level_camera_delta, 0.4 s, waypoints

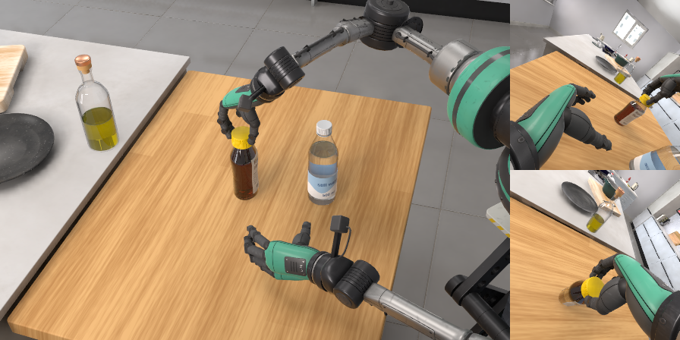R -70 857 1076, -1 100 1, -81 -1 58, 37, tips 14 19 124, 24 69 125, 5 73 125, -10 43 56, -22 42 51. L 5 911 849, -10 34 94, 99 0 11, 92, tips 15 7 125, 21 -100 126, 4 -100 125, -13 -101 122, -28 -101 104. Camera 1028, -3 66 75, 100 5 0

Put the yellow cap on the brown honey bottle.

R502490497501500499485t506540486i498480494m500481493r500500500l500500500 L499500501500500500499t500500500i500500499r500500500l500500500
